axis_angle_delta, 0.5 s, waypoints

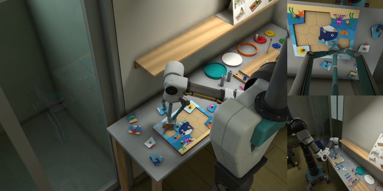R 459 -165 68, 0 1 -100, 44 90 1, 7, tips 0 -9 198, 10 6 199, -8 5 199. Base. Camera -224 515 1262, 54 -41 -73, -64 -77 -4

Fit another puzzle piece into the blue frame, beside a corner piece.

position: 0.9 -8.9 -1.6; rotation: -0.02 0.01 -1.00 24.7; gripper: 0.0; thumb: 0.0 0.9 -0.3; index: -1.4 -0.8 -0.6; middle: 1.3 -0.7 -0.5
base: 0.0 0.0 0.0
